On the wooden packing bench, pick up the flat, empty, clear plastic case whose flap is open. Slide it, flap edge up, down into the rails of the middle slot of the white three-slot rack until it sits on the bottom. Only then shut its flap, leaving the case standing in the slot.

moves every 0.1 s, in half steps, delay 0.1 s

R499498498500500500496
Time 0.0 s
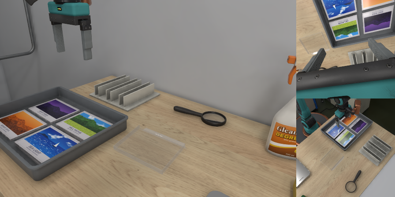C525 R452543404500600500421500561110

R508500494501500502500
R524506488504500505488
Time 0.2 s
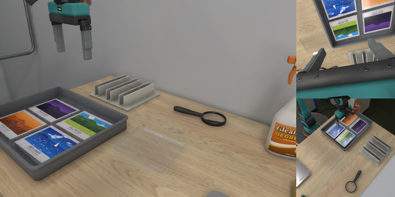C525 R452543404500600500421500561106

R551518477509498511500
R581530466515496516492
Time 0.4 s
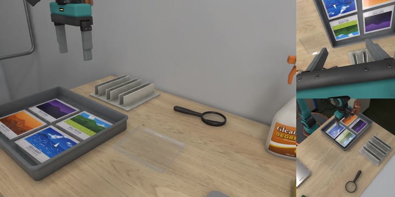C525 R453543404499600500421499561097

R603538459518496519500
R616540453519496521491
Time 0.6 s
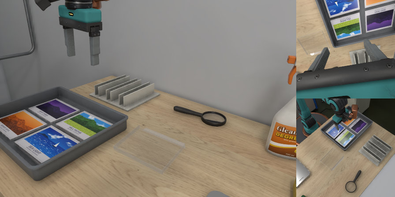C525 R460546401494600505420492560089

R619540454519496523500
R619538451519496523491
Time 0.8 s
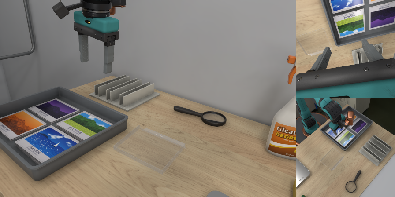C525 R470549397488599510420484558080

R617538450520496522500
R615540452520496522492
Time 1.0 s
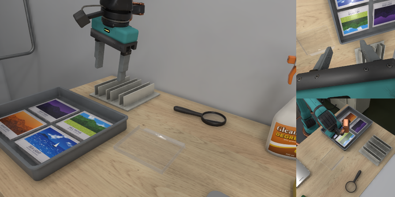C525 R479553394481597515421476556071

R615542452520496522500
R616544453520496522491
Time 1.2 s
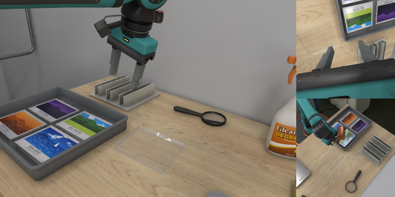C525 R489556390475595520422468554063

R619544454519496523500
R617542455519496523491
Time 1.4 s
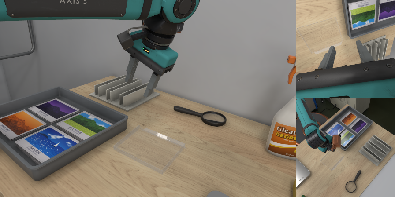C525 R496558387470592524424462552054

R617540455519496523500
R617542455520496522497
